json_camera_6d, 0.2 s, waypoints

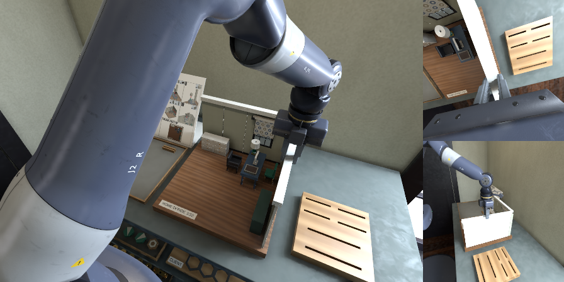R 202 42 583, -1 76 65, 91 27 -30, 19. Base. Camera 660, 1 -76 -65
{"arm": {"position": [0.202, 0.042, 0.583], "rotation": [0.410, -0.588, 0.697, 0.912, 0.274, -0.305], "gripper": 0.019}, "base": [0.000, 0.000, 0.000]}

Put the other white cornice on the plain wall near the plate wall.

{"arm": {"position": [0.203, 0.046, 0.586], "rotation": [0.410, -0.588, 0.697, 0.912, 0.274, -0.304], "gripper": 0.011}, "base": [0.000, 0.000, 0.000]}
